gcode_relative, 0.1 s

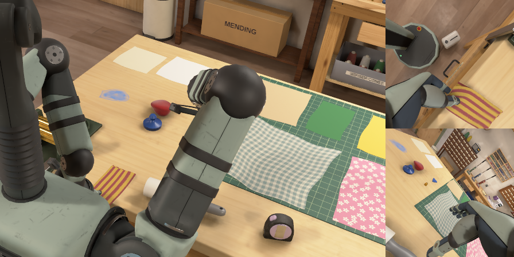R 545 -138 208, 0 0 -100, 100 0 0, 81, tips 13 -10 103, 18 89 104, 3 90 105, -11 90 102. L 392 108 13, 90 0 -43, 43 0 90, 0, tips 12 -31 106, 14 -45 106, 5 -37 63, -8 -34 56. Camera -358 -437 967, 73 29 -61, 43 -90 9

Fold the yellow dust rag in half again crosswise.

T2 M100 (thumb) 0.3 -1.6 -1.6
T2 M100 (index) 0.1 2.2 -1.0
